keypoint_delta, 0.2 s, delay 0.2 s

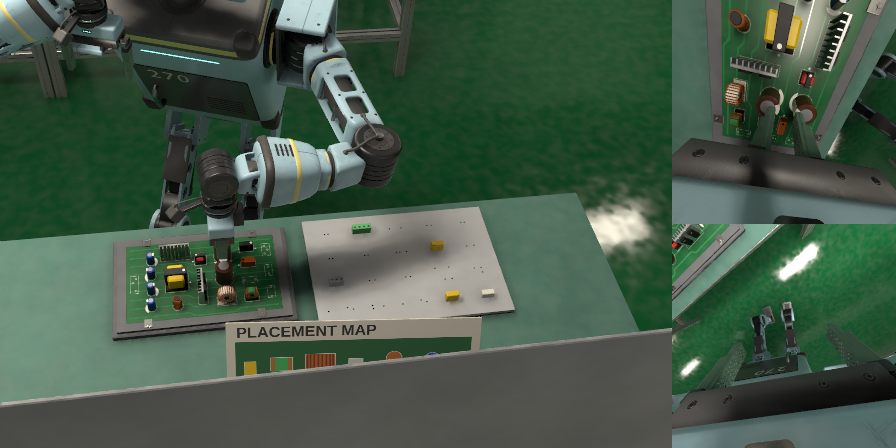R -409 1118 1334, 0 100 0, -98 0 19, 110. L -153 1322 1050, -1 100 0, -16 0 99, 24. Base. Camera 2267, 4 76 65, 100 -6 0

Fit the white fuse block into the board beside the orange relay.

R500500500 L618500491502499500502500500 B500500500
